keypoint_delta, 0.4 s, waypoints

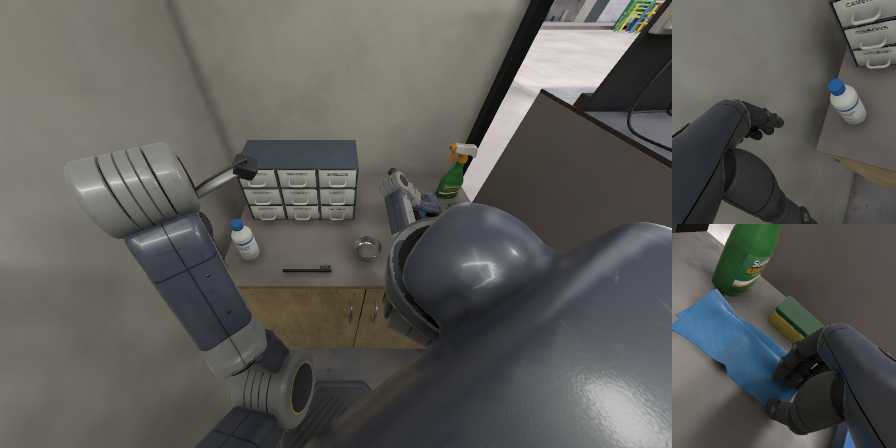R 321 593 569, 21 97 9, 97 -22 13, 18, tips 15 31 125, 21 63 125, 4 63 125, -12 64 122, -28 66 109. L -234 330 240, 0 100 0, 71 0 -71, 96, tips 15 12 123, 21 -106 124, 4 -106 125, -13 -107 122, -28 -104 102. Head -45 48. Camera 612, 0 75 67, 100 0 0

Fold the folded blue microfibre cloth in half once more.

R510501503497501499506499500t500499500i500499500m500500500r500500500l500500500 L500500500501500501501500501
